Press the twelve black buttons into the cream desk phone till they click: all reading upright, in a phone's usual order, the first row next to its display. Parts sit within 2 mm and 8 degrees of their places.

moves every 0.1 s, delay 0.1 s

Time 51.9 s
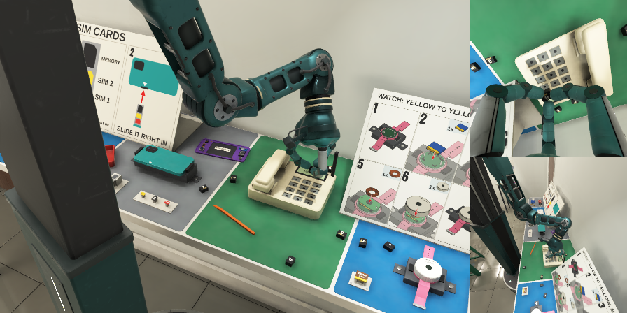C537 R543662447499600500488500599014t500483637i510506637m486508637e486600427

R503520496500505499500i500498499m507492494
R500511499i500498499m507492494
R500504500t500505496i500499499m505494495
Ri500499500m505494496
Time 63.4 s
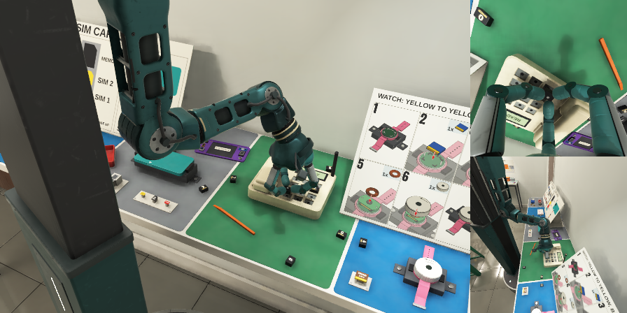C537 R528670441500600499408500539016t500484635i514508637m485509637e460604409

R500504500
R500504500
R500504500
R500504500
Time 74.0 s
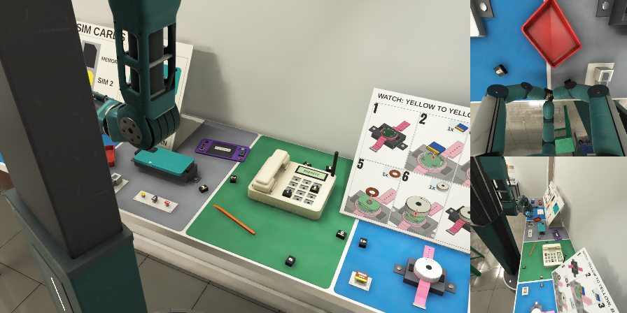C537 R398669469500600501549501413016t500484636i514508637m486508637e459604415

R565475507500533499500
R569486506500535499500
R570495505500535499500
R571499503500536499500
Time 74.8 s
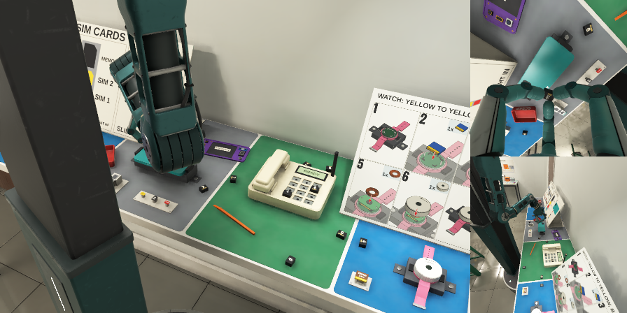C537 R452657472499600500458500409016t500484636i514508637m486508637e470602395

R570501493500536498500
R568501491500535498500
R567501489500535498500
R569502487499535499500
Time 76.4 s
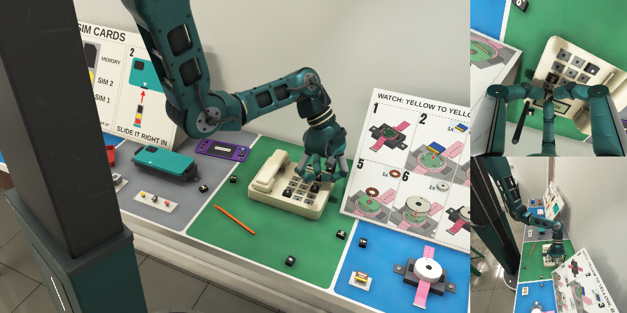C537 R547668449499600500416499554016t500484636i514508637m486508637e479602422

hold
hold
R500501500
R500502500t500504498i491495493
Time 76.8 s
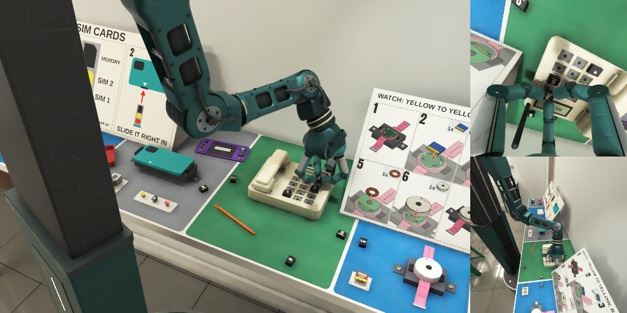C537 R548669449500600500416500554016t500484636i514508637m486508637e479602422

R499503500
R499504501
R499504501
R500504501500501500500
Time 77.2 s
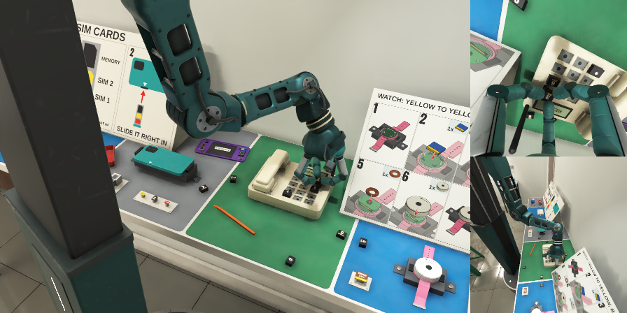C537 R547671450500600500416500554016t500484636i514508637m486508637e479602422

R501503500
R500502500
R500502500
R500503500
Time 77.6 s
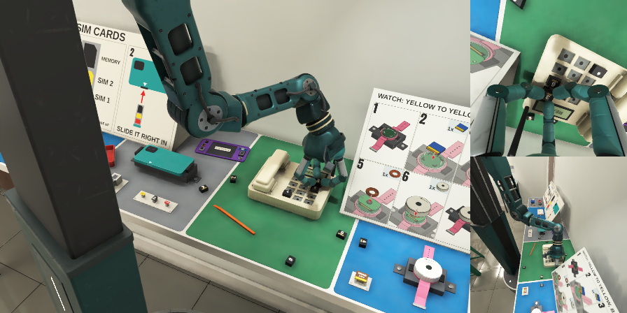C537 R547672450500600500416500555016t500484636i514508637m486508637e479602422

R500503500
R500503500
R499503500
R500500500
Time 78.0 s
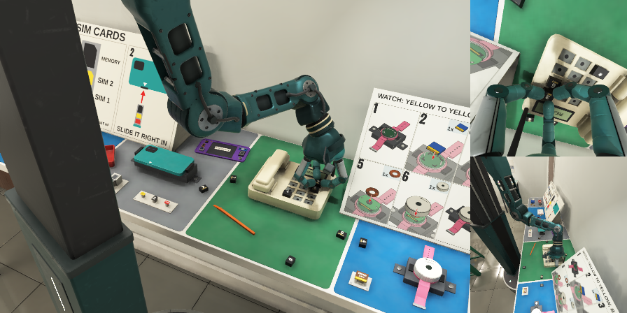C537 R547673450500600500416500555017t500484636i514508636m486508637e480602423

hold
R500500500
hold
hold
hold
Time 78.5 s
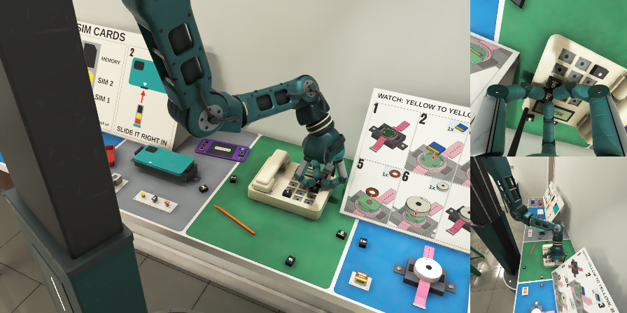C537 R547673450500600500416500555017t500484636i514508636m486508637e479602422

Rt500503498i494497496m505497497
Rt500501499i498499499m501499499
Rt500499500i501500500m499500500
Rt500498500i501501500m499501500
Rt500497500i502501500m498501500
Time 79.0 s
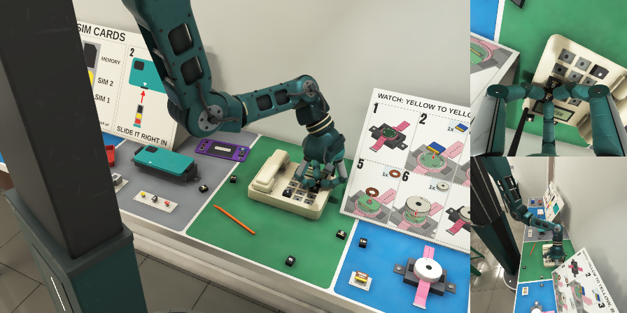C537 R547673450500600500416500555017t500483636i514508636m485508637e479602422

Rt500497500i503502500m497502500
hold
hold
R500499500
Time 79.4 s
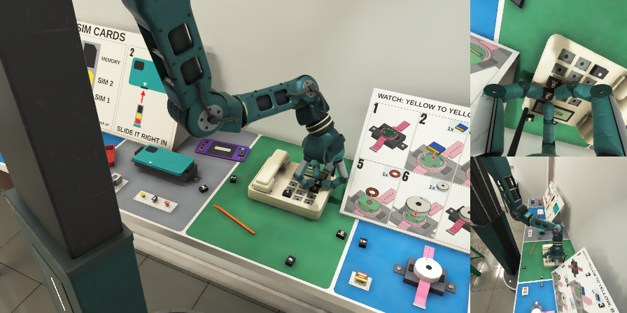C537 R547673450500600500416500555023t500480636i517510636m483510637e479602422

R500498500
R500497499
R500496499
R500496500
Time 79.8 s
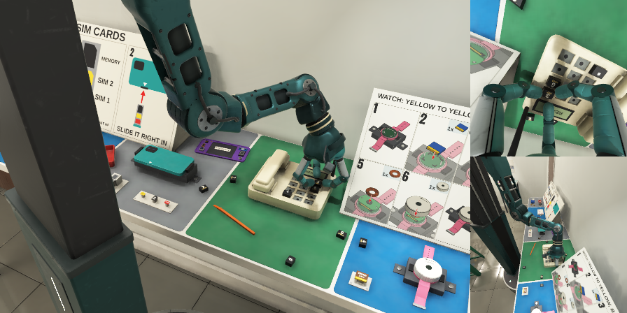C537 R547672449500600500416500555024t500480636i518510636m482510637e479602422

R500497501
hold
hold
R500500500
Rt500505500i497498500m504498500
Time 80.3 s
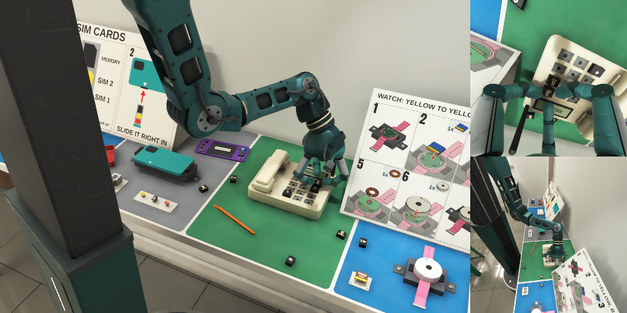C537 R547671450500600500416500555024t500480636i518510636m482510637e479602422

Rt500506500i496498500m505497500
Ri496498500
Rt500504500i496498500m505497500
Rt500504500i496498500m505497500
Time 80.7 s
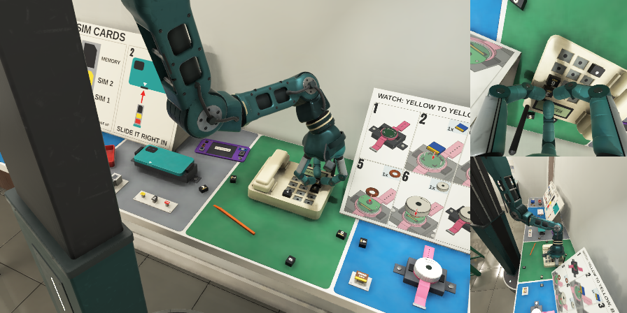C537 R547671450500600500416500555014t500486636i514508636m487508637e479602422

Ri496498500
Rt500501499i498499499m502499498
Rt500500501i499500500m501500500
Rt500501499i499499499m502499499
Rt500503499i496498498m504498498
R500501500t500501500i499499500m499500500
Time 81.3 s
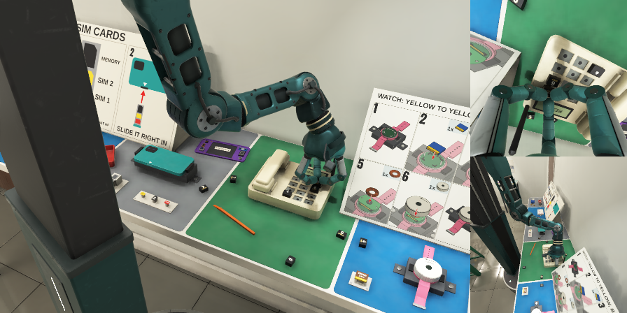C537 R547671450500600500416500555006t500489637i510506636m491505636e479602422

R500502500m499501501
R500503500
R500503500
R500503500
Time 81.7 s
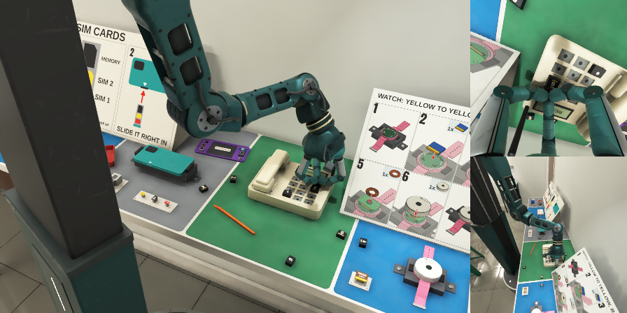C537 R547671450500600500416500555004t500490636i509505636m491505636e479602422

R500503500
R500504500
R500504500
R500505499i500500501
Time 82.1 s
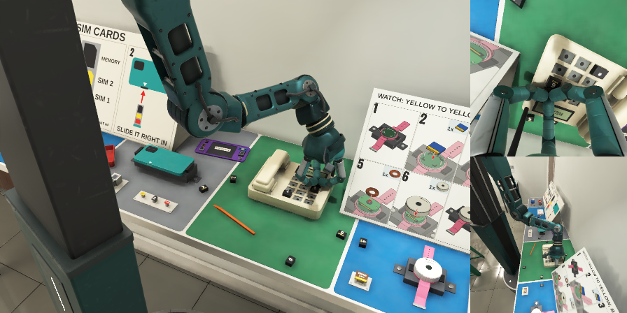C537 R547672450500600500416500555004t500490636i509505636m491505636e479602422

R500506499t500499501
R500508500
R500508500
R501500500t500498502m499501502
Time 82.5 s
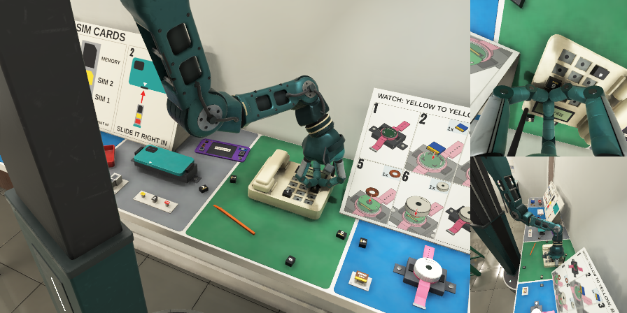C537 R547673450500600500416500555004t500490635i509505636m491505635e480602423

Ri500500502
R501501500
hold
hold
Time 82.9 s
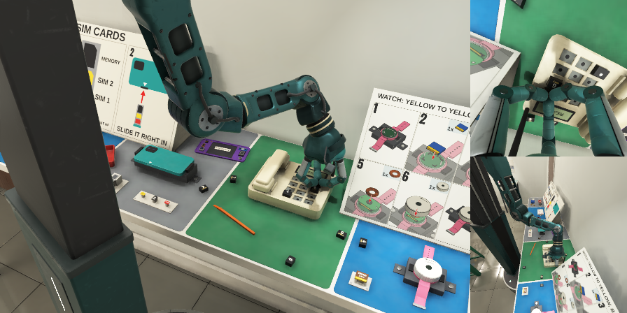C537 R548673450500600500416500555005t500489636i509505637m491505637e480602422

hold
R499502500t500495501i504502500m496502500
Rt500489501i510506500m490506500
Rt500487500i512507499m489507499
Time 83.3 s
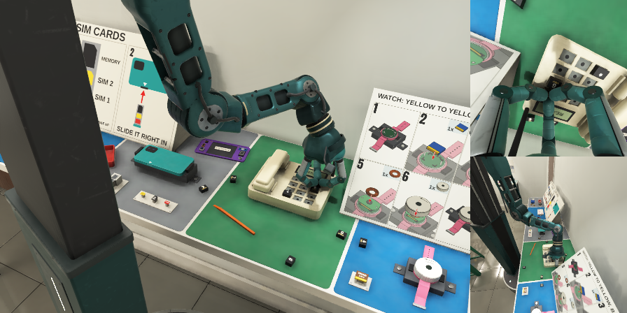C537 R548672450500600500416500555005t500489637i509505637m490506637e480602423

Rt500487501i511506500m490506500
Rt500495500i508504500m496502500
Rt500502500i505503501m501500501
R500499500i503502501m503498500
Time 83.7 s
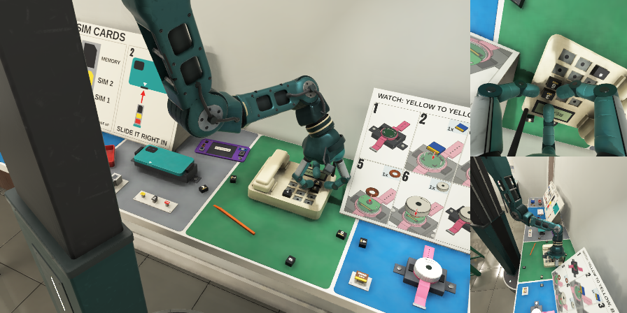C537 R547673450500600500416500555032t500475637i520512635m479512636e480602422

R499495500t500504500i501501502
R496489501500498500500i499499502
R490481503500496500500i496498501
R480477505500492500500t500496500i499499500m496502500
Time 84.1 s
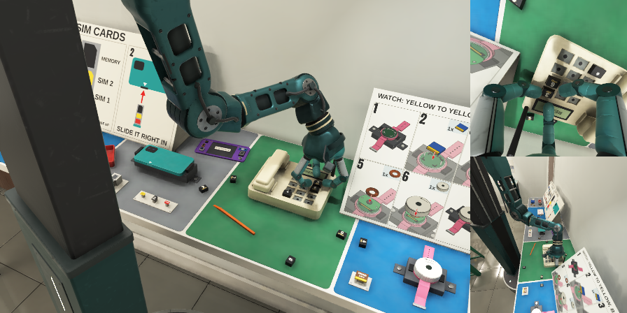C537 R547671450500600500416500554029t500479637i523513637m482510636e479602422

R464481508500487500500
R450489510500482500500m497502500
R439495512500478500500
R434498514500476500500
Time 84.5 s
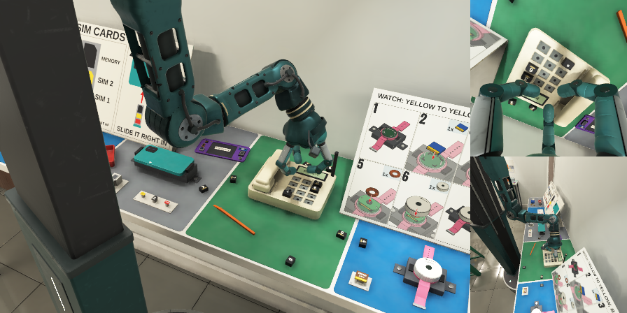C537 R533663453500600500408500539032t500476637i521512637m479512636e468604415

R432499515500475501500
R432500515500475501500
R433501515501475501500
R432501515501475502500
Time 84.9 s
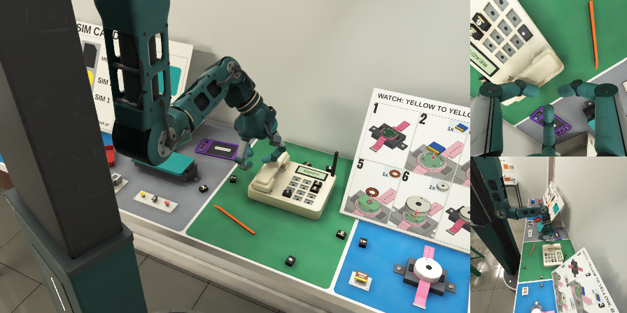C537 R506662459501600499400501505033t500475637i521512637m479512636e458603401

R431501516500475502500
R431501516500475501500
R432502514500475501500
R431502513500475502500
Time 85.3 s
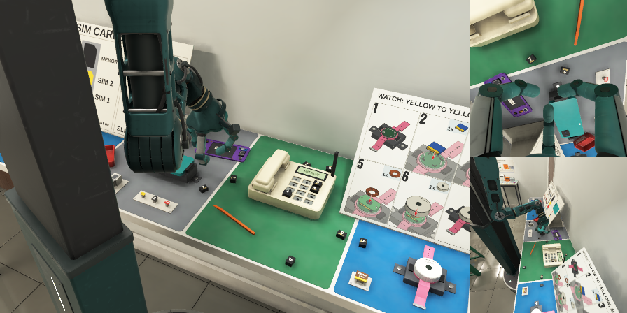C537 R478662465502600500405502469033t500475637i521512637m479512636e465603395

R430502514500475502500
R430502514500475502500
R431501514500476502500
R431499514500476502500
